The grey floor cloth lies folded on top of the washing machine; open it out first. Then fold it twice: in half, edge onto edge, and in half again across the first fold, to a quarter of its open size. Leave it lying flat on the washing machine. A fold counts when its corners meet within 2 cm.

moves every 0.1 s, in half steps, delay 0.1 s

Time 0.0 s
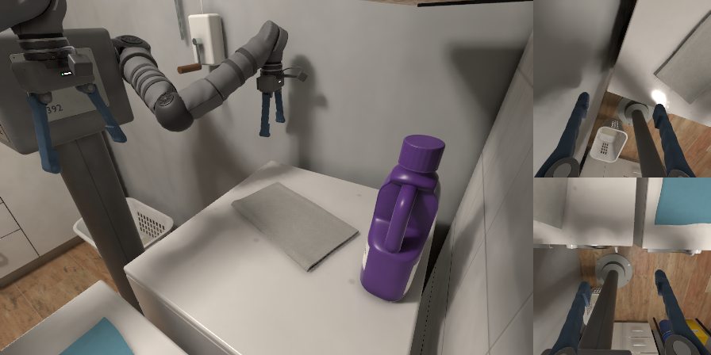C531 R415556365500600500461500408124e359510306 L505580458500600500461500408124e442551418

hold
R517506503498500496500 L509502491499500498500
R542516508498498492500 L526504476499498494489e500512504
R576530513497496486500 L543506460496496488500e499522507
R603542517494492480487 L557508448495494482484e497532513
R622548518494492476500 L557510444494494479500e497542515
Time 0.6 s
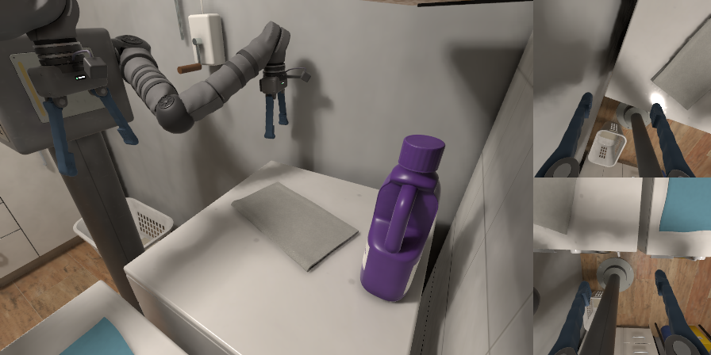C531 R423559366505600499462501408119e362511307 L509580454504600499462501407108e442553419

R631550523493492472486 L551512447493494477481e491550518
R635550523493492472500 L542514451493494477500e488556520
R636550525493492472485 L533514459493494477477e483560520
R638548524492490471500 L524516463493492477500e479566524
R638548524493490470486 L515518468492492475478
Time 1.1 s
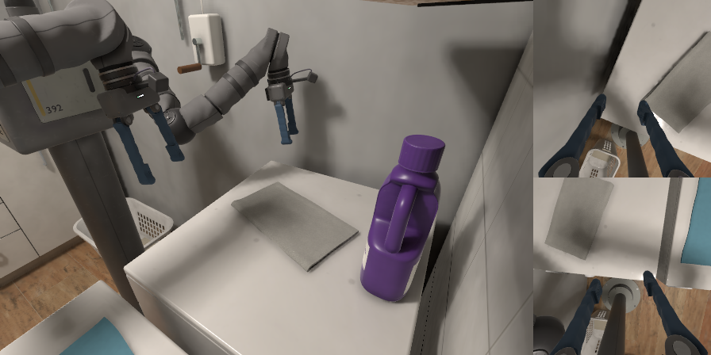C531 R449569371521598495467502405082e376518315 L519583444519598496467503406058e440562422

R637548522493490470500e553532542 L507518474492492475500
R637548522493492470485e552518545 L501520475491494478484
R637548522492492471500e551514548 L493522474491494478500
R636548525492492471486e552512552 L489526474491494478493
R636548525494490471500e551526555 L483528475493494477500
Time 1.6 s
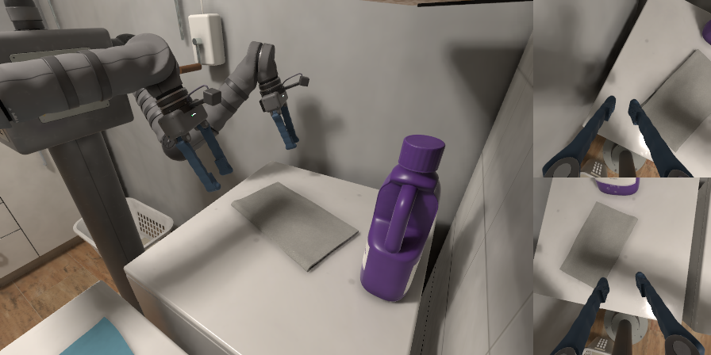C531 R477579375540591492474503404048e388523324 L520587438536593493473503404021e435579430

R636548525493490470485e551526559 L481530476492496480500
R635548523493490470500e548532563 L477532473492496480500
R635548523493492470494e549536569 L476536472492494480500
R635550523493492470500e548544576 L475538465491494478500
R634552524492492471500e548542585 L476540463493494477500e427554542
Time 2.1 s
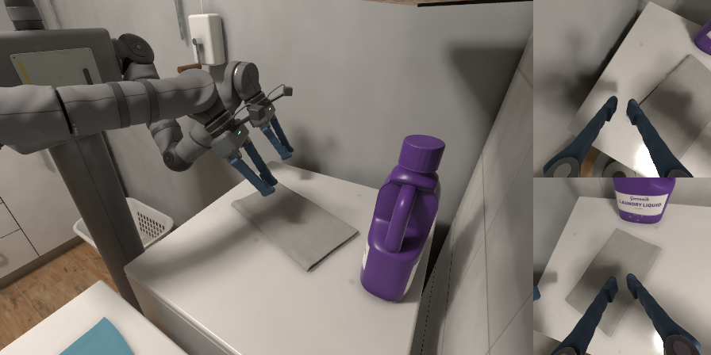C531 R504589380556582491480503402019e398528337 L515593433550586491477503403019e427596445

R634554524492490471500e546546593 L478542457493494477500e432552551
R632556525492490471500 L480546452493494477500e443550565
R618558520493492472500 L482546448492494480500e448542560
R597560518494492476500 L485544449491496482500e456532550
R566548511497494481500 L489532461493498486500e469522536
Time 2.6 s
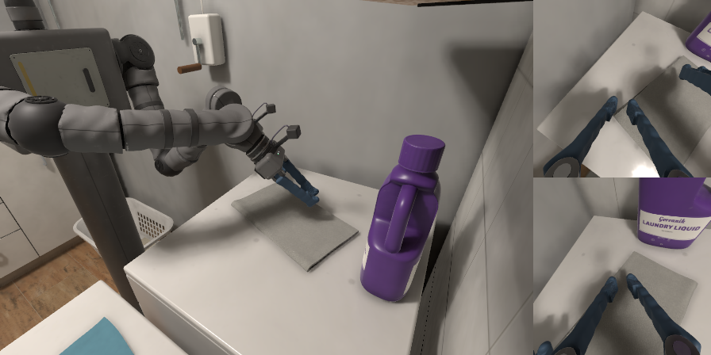C531 R531600385571570491486501401019e408538357 L511602424563577490482502402019e414606456

R537530506 L494520476e482512523
R516512501498500492500 L496508488498500496500e495506512
hold
hold
hold
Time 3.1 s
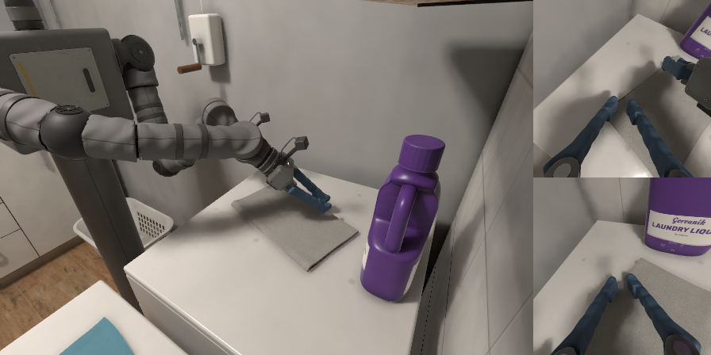C531 R537605386575565491488500401019e410545368 L510605420567574489483500401019e410609460

R500516504 L499516503
R497530508 L498530505
R497538508 L498536505
R498534505 L500532504
R500524500 L499524503
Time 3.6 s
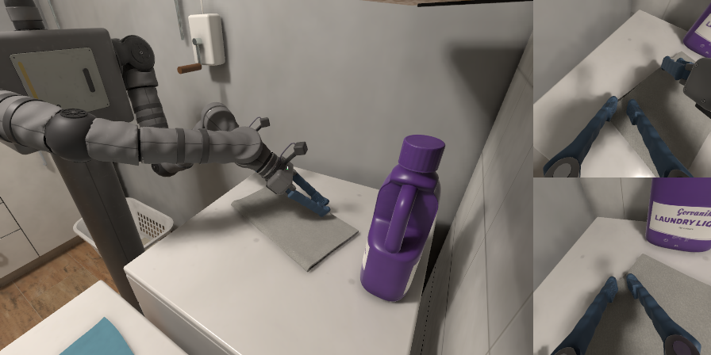C531 R537610387576565491488500401019e410547369 L510610420566574489483500401019e408610462

R500516500500500500491 L500516500500500500490
R500510500 L500510500
R500508500500500500491 L500506500500500500490
hold
R500508500500500500493 L500504500500500500492
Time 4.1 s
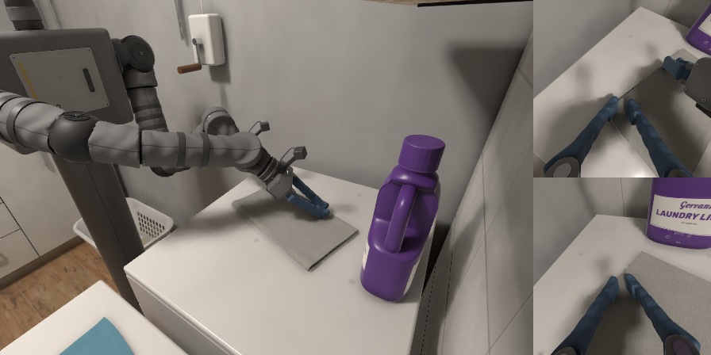C531 R537612387576565491488500401009e409549371 L510612421567574489483500401009e407611463

R500506500501500502495 L500504500
R499506498 L500504500500500500495
R499506498
hold
hold
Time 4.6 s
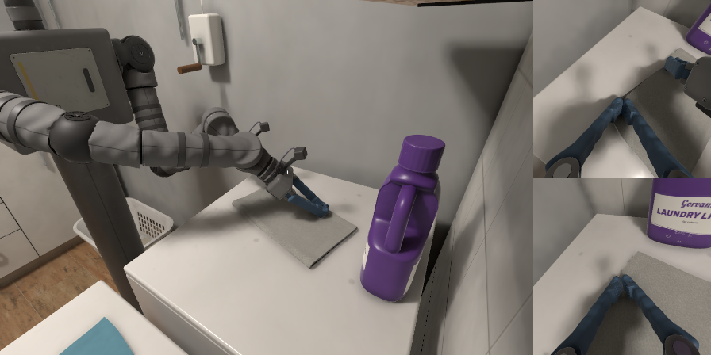C531 R537612387575565491488500401001e410549371 L510612420567574489483500401000e406611463

L501494502
L501486502500500500521
L501484502
L500486500
Le510498502
hold
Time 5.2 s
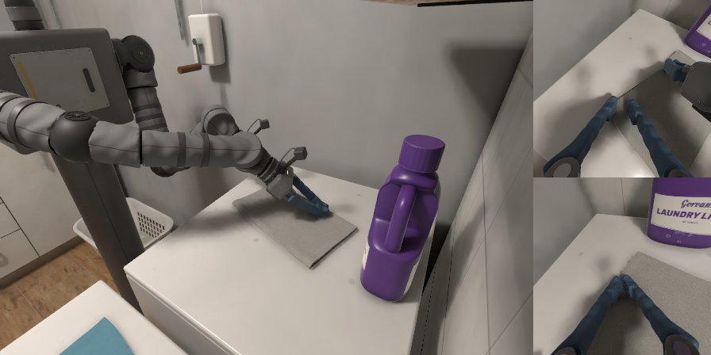C531 R537612387575565491488500401001e410549371 L510610421567574488483500401021e407610462

hold
hold
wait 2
L500506500
L500512500
L500516500
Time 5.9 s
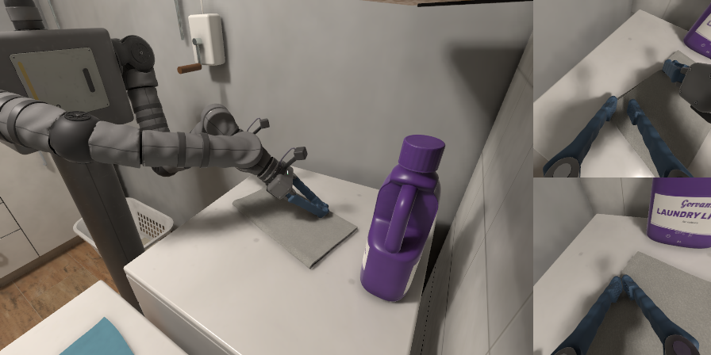C531 R537612387575565491488500401001e410549371 L510610421567574489483500401021e408610463

L500512500
L500510500
L500506500501500502490
hold
L502504499500500500490
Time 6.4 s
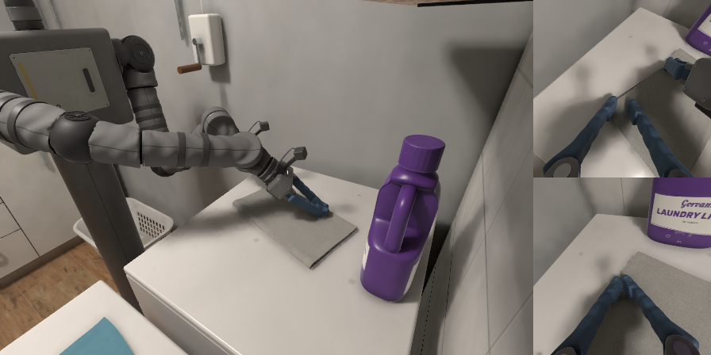C531 R537612387576565491488500401001e410549371 L510612421567574489483500401021e407611463

L500504500500500500500
L500506500500500500494
L500504500500500500494
hold
hold
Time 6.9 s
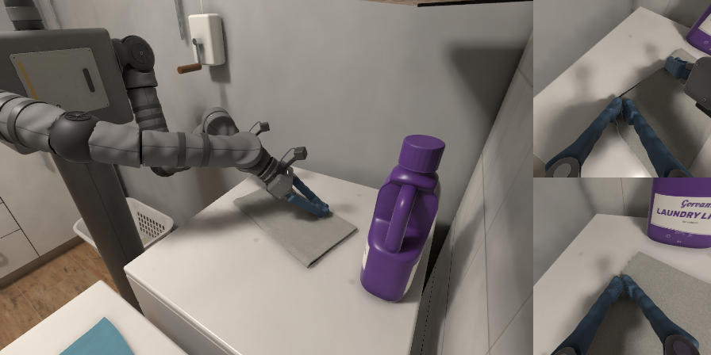C531 R537612387576565491488500401001e410549371 L510612421567574489483500401003e406611463

R486480487501502502500 L486478489501504502500
R469452475503504505500 L470450477500506504500e513490478
R455428460502506508500 L456426462500508504500e527486473
R449422457503506510500 L451422458500510504500e534484474
R461442468 L463444467500508504500e528486479
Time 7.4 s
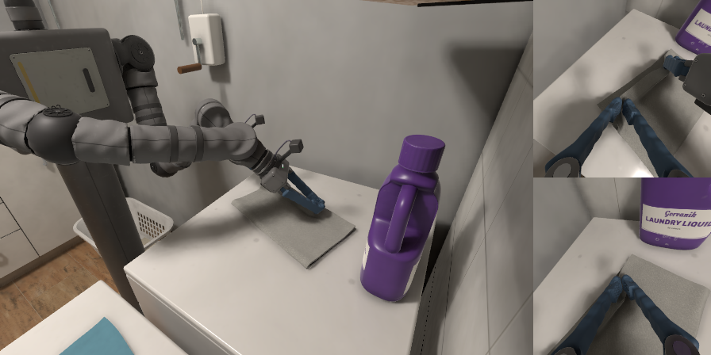C531 R532605383574567490486501401001e408545362 L505605417565575486480500402003e408610460

R477468481503502505500
L493488495
L497496499
hold
hold
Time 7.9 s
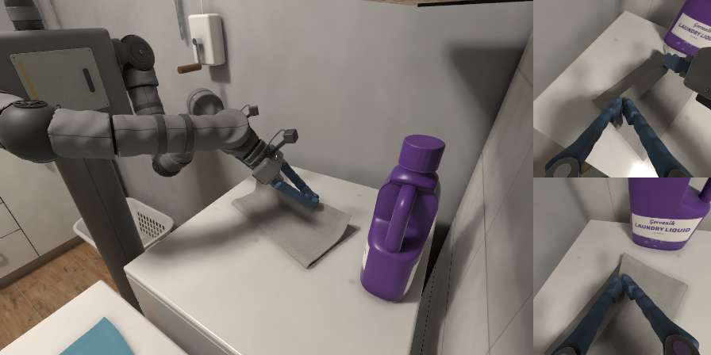C531 R528599380572569490485502401001e406539353 L501599414563576485477500403003e411608458

hold
hold
hold
hold
hold
hold
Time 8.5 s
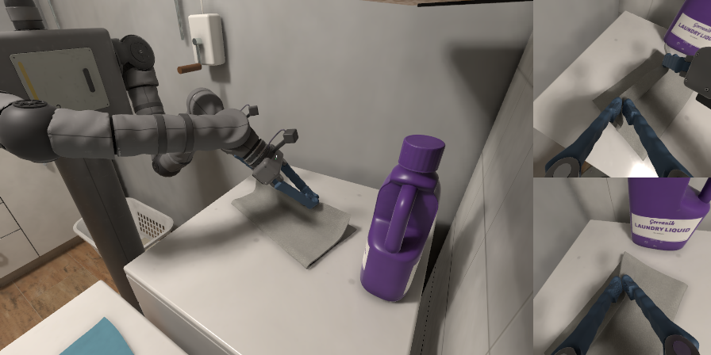C531 R528599380572569490485502401001e406539353 L501599414563576485477500403003e411608458

hold
hold
hold
hold
hold
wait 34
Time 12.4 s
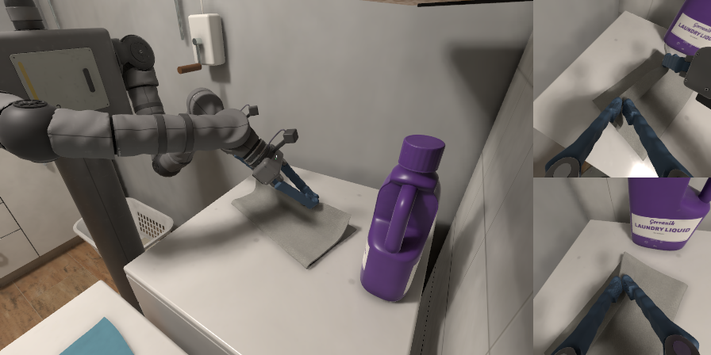C531 R528599380572569490485502401001e406539353 L501599414563576485477500403003e411608458

hold
hold
hold
hold
hold
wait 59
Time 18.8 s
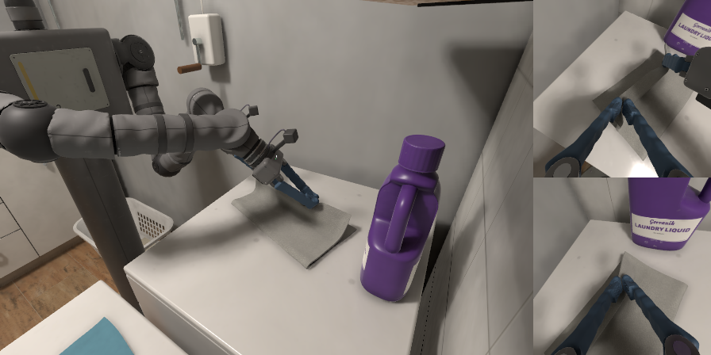C531 R528599380572569490485502401001e406539353 L501599414563576485477500403003e411608458

hold
hold
hold
hold
hold
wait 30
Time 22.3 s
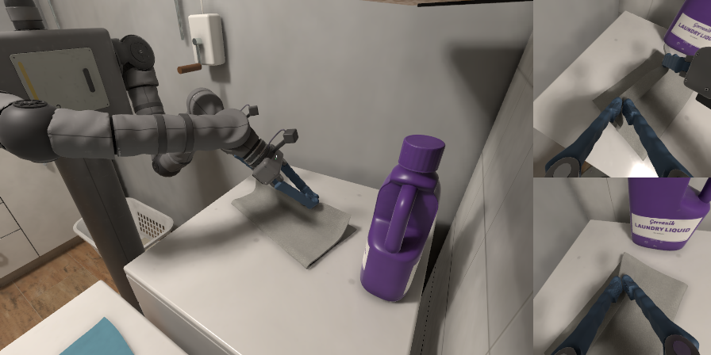C531 R528599380572569490485502401001e406539353 L501599414563576485477500403003e411608458

hold
hold
hold
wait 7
R481480485502502504500 L481480485501506502500
R462458470503504505500 L461460468500512504500e520488485
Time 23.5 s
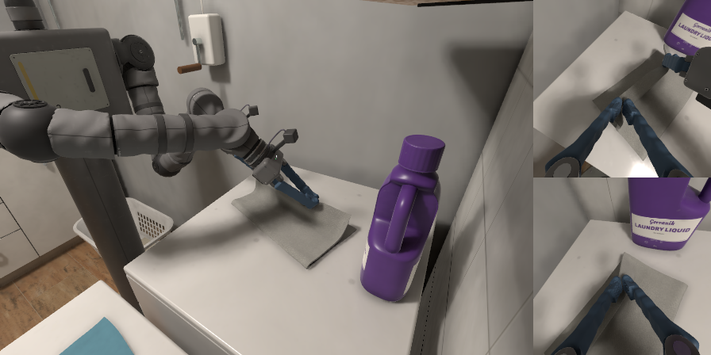C531 R528599380572569490485502401001e406539353 L501599414563576485477500403003e411608458

R440440448503508510500 L438442449501520506500e524482472
R425438437504508512500 L423438438499524507500e527480470
R412446428506510515500 L413446428500528509500e525480469
R403460421507510514500 L405458420500528509500e520482474
R400480419508510516500 L401480416500528509500e507488478
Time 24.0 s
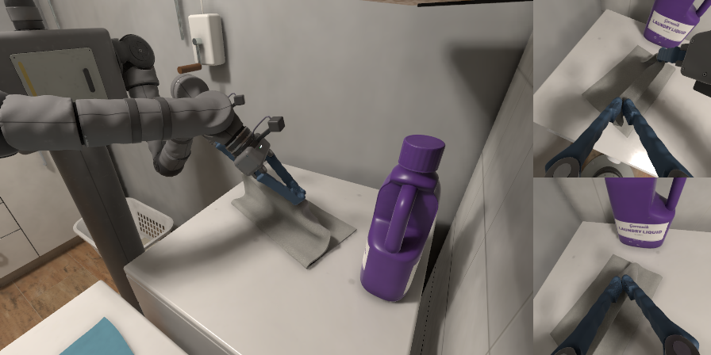C531 R517589371567573488480503402001e400529339 L490589404558578477465499406003e415605453

R399502417508510516500 L398502415500528509500e496496488
R401524421506510517500 L400524419500528509500e488504504
R403546421506510515500 L404544423500526509500e486512516
R409564428506510515500 L409562428500524509500e477518525
R413578432506510515500 L413576432500522509500e471522531
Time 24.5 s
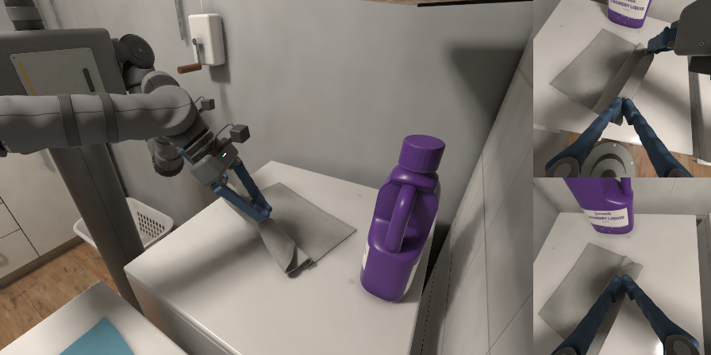C531 R497590354559580488473505404001e386525323 L470589388549581467448497415003e415605452

R421586437506508515500 L420586436499520507500e464524534
R428592443505508513500 L428590443498518505500e463524537
R440586452505508511500 L440584452498516505500e463520533
R454570463505506509522 L452570464498512505521e474516529
R471544479503504505500 L470542477e488510520
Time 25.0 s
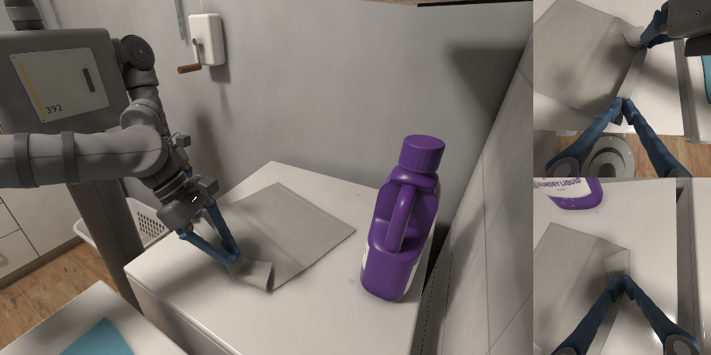C531 R481607342550586487466506406001e375532314 L454606375541583462437495422003e408609458

R485520488 L485520488498504501500
R495506496501502502500
R499500498
hold
hold
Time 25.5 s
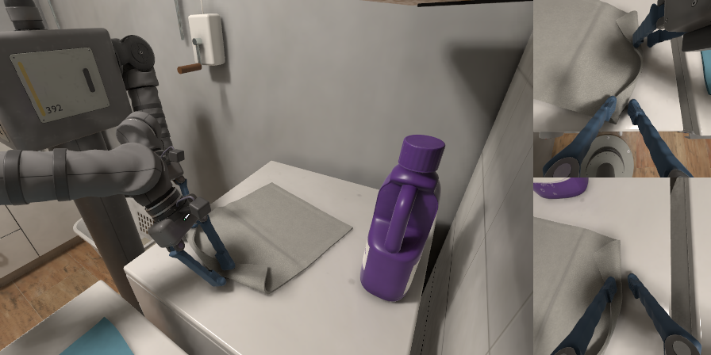C531 R477612339548587488464506407023e373534313 L450611372539583460435494424024e406610460

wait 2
R500488500 L500488500
R499474498 L497474499
R496456497 L496456497
R496448497 L496448497
R496458497 L498458496e519486475
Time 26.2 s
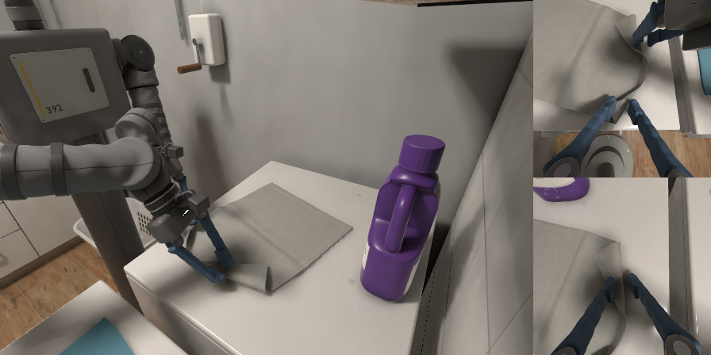C531 R477608339548587488464506407023e372532312 L450608372539583460435494424024e408609459

L499476498e507492483
hold
hold
hold
hold
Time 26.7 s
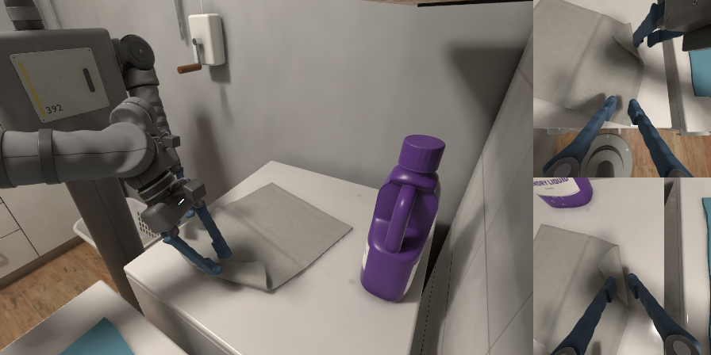C531 R477603338548587488464506407023e371529312 L449603372538583460435494424024e410607455

R518502518501500506500
R536504535502500513500
R557508558502498521500
R568514571503498528500
R574522579504498529500
R575528581504498529500
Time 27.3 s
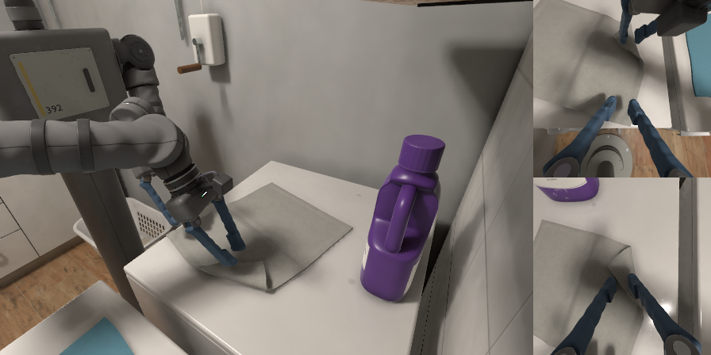C531 R484604346539591489464504407023e383528321 L449603372539583460435494424024e410607455

R564534568505498527500
R550538553502498521500
R529534530502498513500
R512528510501500506500
R498518483
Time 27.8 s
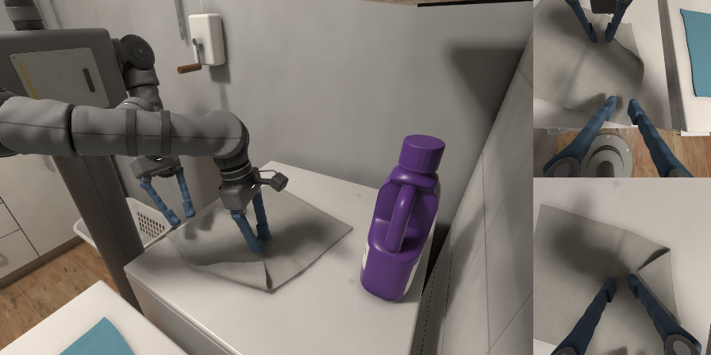C531 R496611358522597492465500406023e402531344 L449603372539583460435494424024e410607455

R490510467
R484502447
R481500438
R479498428e471504456
R478498422
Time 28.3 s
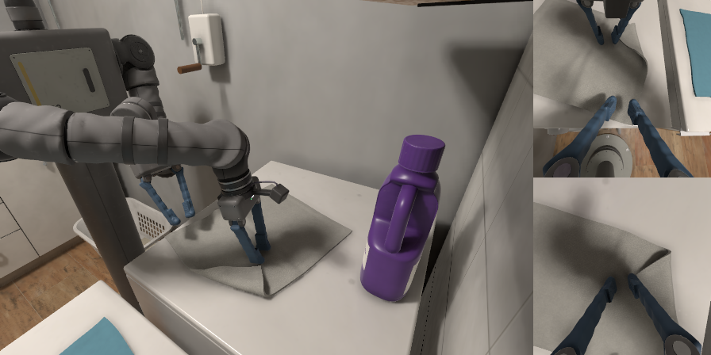C531 R495613352521597492465500406023e401532341 L449603372538583460435494424024e410607455

R475498416
R474496414
R474496414
R474492419
R477488424e476478470
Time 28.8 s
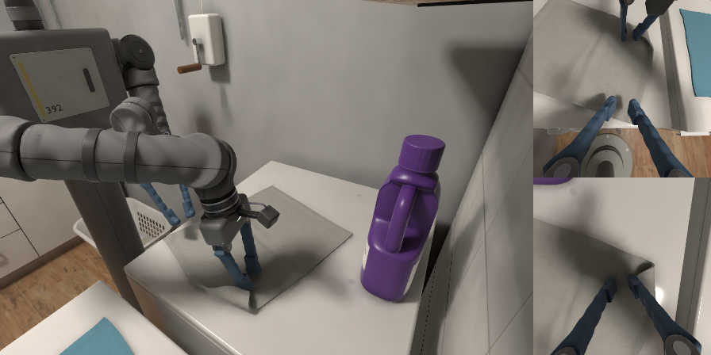C531 R490613335521597493465500406023e394533332 L449603372538583460435493424024e410607456

R481482436e485450479
R484468452e496422493
R490456467e504402507
R494462480e505420511
R496476488
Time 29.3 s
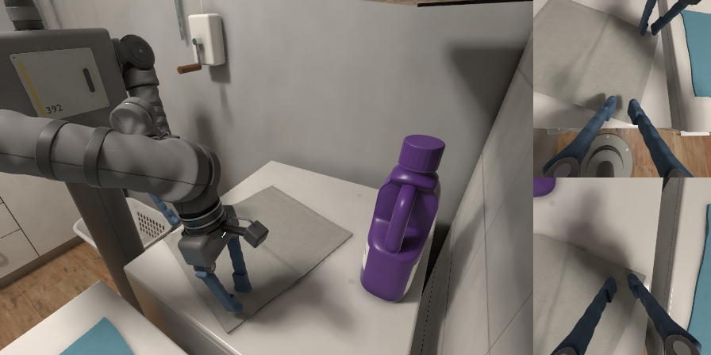C531 R486608323521597492465500406023e392522329 L449603372538583460435494424024e410607455

hold
hold
hold
hold
R496500506500506500500 L505498504504506491500
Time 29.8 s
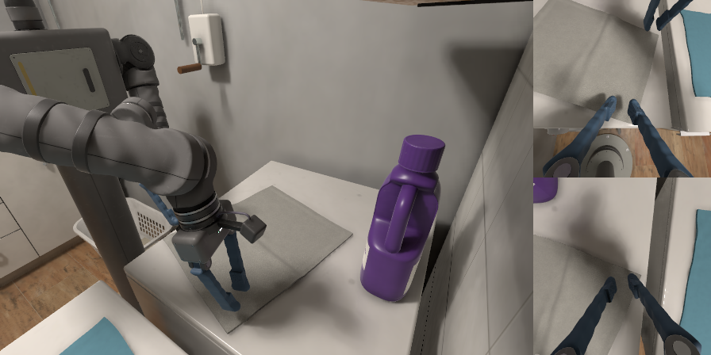C531 R485605322521597492465500406023e392516330 L449603372538583460435494424024e410607455

R492500511503512501500 L512498510508510480500
R487498518505520502500 L520496517514516470500
R482496523507526501500 L525496523517518467500e532504531
R480494526510530502500 L528496528522522464500e541500535
R479494529510532502500 L528496533525522465500e545498535
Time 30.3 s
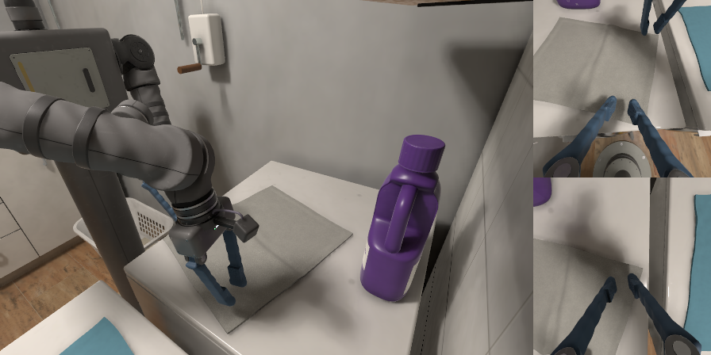C531 R483605325520598493455503411023e392515329 L453602374548579462429510430024e413608459

R477496530510534502500 L529496535527522466500e547496534
R476496532510536502500 L529496539529522469500
R476496532511538503500 L530494541532522470500
R474494533513538503500 L529496544534522474500
R474496533513540503500 L530496545536522475500e524498524
